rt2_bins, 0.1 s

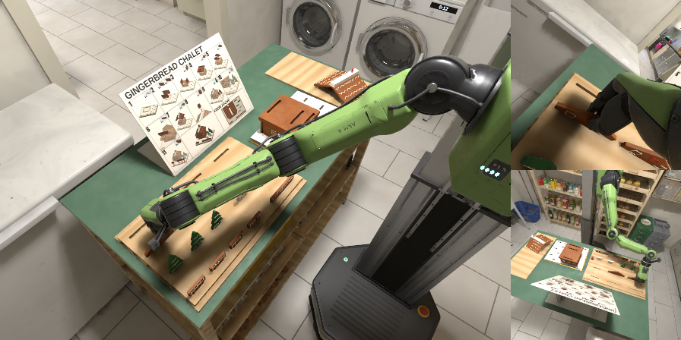R 495 -578 60, 0 0 -100, 3 -100 0, 4, tips 15 34 124, 25 52 126, 6 53 125, -10 40 62. Base. Camera 652 -120 836, -48 -40 -78, -63 78 -1

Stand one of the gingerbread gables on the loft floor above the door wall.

0 128 128 128 128 128 128 255 128 128 128 128 128 128 128 128 128 128 128 127 128 128 128
